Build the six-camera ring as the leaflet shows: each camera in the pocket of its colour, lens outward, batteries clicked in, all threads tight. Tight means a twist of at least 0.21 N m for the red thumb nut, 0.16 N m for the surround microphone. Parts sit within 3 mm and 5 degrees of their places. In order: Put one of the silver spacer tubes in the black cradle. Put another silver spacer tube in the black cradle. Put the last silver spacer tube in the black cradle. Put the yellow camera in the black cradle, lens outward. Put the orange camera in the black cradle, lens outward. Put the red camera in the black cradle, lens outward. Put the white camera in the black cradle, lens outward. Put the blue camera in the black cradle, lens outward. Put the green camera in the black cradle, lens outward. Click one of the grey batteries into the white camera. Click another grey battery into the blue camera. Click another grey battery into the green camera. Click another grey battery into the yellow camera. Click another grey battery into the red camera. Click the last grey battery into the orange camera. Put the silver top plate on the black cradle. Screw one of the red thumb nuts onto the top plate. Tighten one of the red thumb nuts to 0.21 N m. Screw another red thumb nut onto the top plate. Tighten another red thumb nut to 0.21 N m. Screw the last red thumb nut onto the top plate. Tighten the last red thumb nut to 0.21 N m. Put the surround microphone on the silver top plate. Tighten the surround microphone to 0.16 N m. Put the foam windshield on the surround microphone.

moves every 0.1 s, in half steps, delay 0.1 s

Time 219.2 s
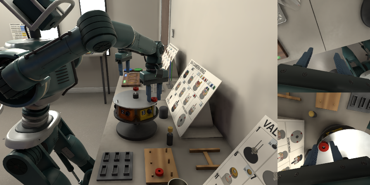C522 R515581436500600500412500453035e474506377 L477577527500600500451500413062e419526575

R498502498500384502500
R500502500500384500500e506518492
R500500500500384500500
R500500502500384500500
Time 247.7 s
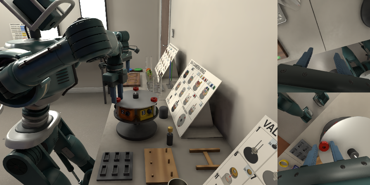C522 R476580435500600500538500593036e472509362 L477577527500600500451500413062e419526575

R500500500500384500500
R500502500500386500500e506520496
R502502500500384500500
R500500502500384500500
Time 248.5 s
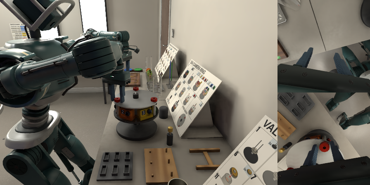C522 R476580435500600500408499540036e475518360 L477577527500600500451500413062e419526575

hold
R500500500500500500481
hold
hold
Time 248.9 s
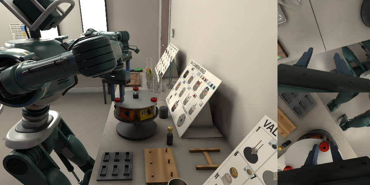C522 R476580435500600500408500539029e475518361 L477577527500600500451500413062e419526575

hold
hold
hold
R502500500500526500500
R502500500500570498500
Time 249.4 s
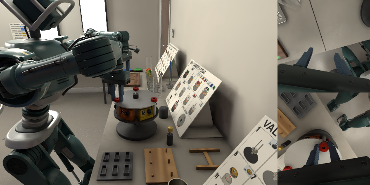C522 R476580435500600500408500540027e475518361 L477577527500600500451500413062e419526575

R502500500500602498500
R502500498500616500500e492476500
R502500498500618500500
R502500498500618498500
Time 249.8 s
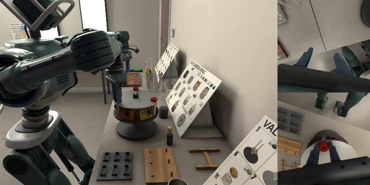C522 R476580436500600500457500590027e474515361 L477577527500600500451500413062e419526575

R502500498500618500500e492476504
R502500498500616500500
R502500496500616500500
R502500496498616500500e488472506
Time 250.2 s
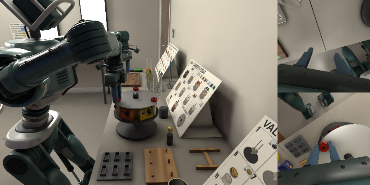C522 R476580436500600500538500593027e473510362 L477577527500600500451500413062e419526575

R502498496498618500500
R502498498498618500500
R502498498498618500500e488466512
R502498498498618500500
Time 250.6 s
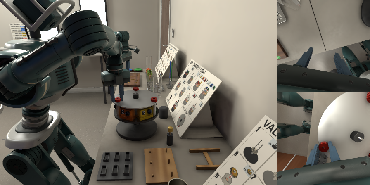C522 R476581436500600500594500534027e471505363 L477577527500600500451500413062e419526575

R500500498498618500500
R500500496498616500500e482466514
R500500496500616500500
R500498496500616500500
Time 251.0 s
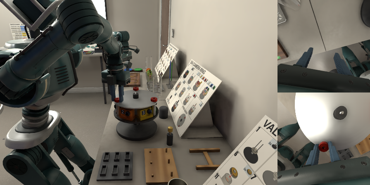C522 R476581436500600500588500452027e468498366 L477577527500600500451500413062e419526575

R500498496498616500500e480462520
R500498496498616500500
R500498498500616500500
R500498498500616500500e472462528
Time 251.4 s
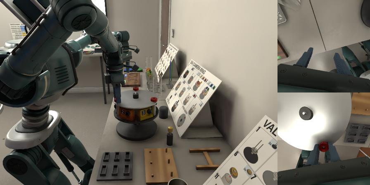C522 R476581436500600500524500403027e464491370 L477577528500600500451500413062e419526575

R500498498500616500500
R498498498500616500500
R500498498500592500500
R500498498500548500500
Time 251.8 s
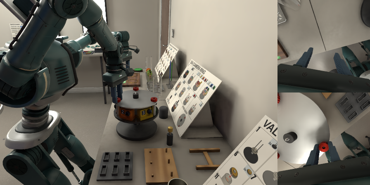C522 R476581435500600500445500416027e458484376 L477577527500600500451500413062e419526575

hold
hold
R500498498500498500514
R500498498500498500509
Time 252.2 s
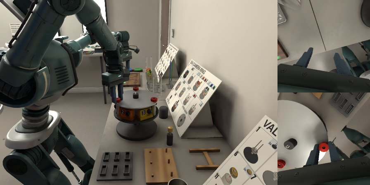C522 R476581435500600500435500424027e456482377 L477577527500600500451500413062e419526575

hold
hold
R498500502500492500500
R498502502500454500500
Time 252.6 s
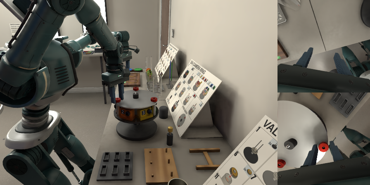C522 R476580435500600500436500423036e456482377 L477577527500600500451500413062e419526575

R500502500498412500500
R502502500500388500500
R502500500500384500500e526536472
R500500498500384500500
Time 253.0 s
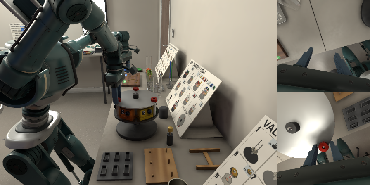C522 R476581435500600500492500400036e461487373 L477577527500600500451500413062e419526575

R500500500500384500500
R500500500500384500500e522534480
R500500500500384500500
R498500500500384500500
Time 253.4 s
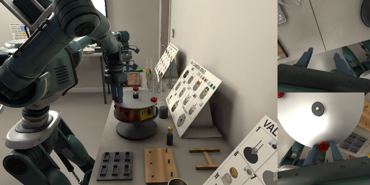C522 R476580435500600500569500427036e466494368 L477577527500600500451500413062e419526575

R498500500500384500500e516532486
R500500500500384500500
R500500502500384500500
R502502500500382500500e512530490
